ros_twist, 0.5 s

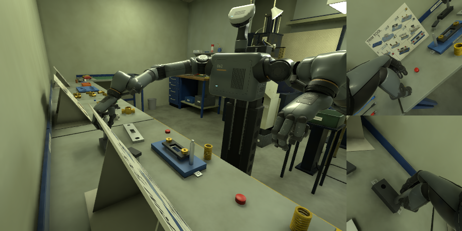R 739 -227 948, 1 0 -100, 100 10 1, 12, tips 17 33 123, 25 61 124, 6 62 124, -14 43 56. L 491 390 1032, -1 0 -100, -96 27 1, 34, tips 17 -22 123, 26 -72 124, 6 -73 124, -13 -40 67. Base. Camera 998 480 1232, -65 -69 -31, -73 68 2

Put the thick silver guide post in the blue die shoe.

right_twist: {linear: {x: -0.128, y: 0.135, z: 0.037}, angular: {x: 0.00, y: 0.00, z: -0.18}}
right_gripper: {position: 0.000}
right_thumb: {thumb_x: 0.000, thumb_y: 0.000, thumb_z: 0.000}
right_index: {index_x: 0.000, index_y: 0.000, index_z: 0.000}
right_middle: {middle_x: 0.000, middle_y: 0.000, middle_z: 0.000}
right_ring: {ring_x: 0.000, ring_y: 0.000, ring_z: 0.000}
left_twist: {linear: {x: 0.000, y: 0.000, z: 0.000}, angular: {x: 0.00, y: 0.00, z: 0.00}}
left_gripper: {position: 0.034}
left_thumb: {thumb_x: 0.000, thumb_y: 0.000, thumb_z: 0.000}
left_index: {index_x: 0.000, index_y: 0.000, index_z: 0.000}
left_middle: {middle_x: 0.000, middle_y: 0.000, middle_z: 0.000}
left_ring: {ring_x: 0.000, ring_y: 0.000, ring_z: 0.000}
cmd_vel: {linear: {x: 0.000, y: 0.000}, angular: {z: 0.000}}
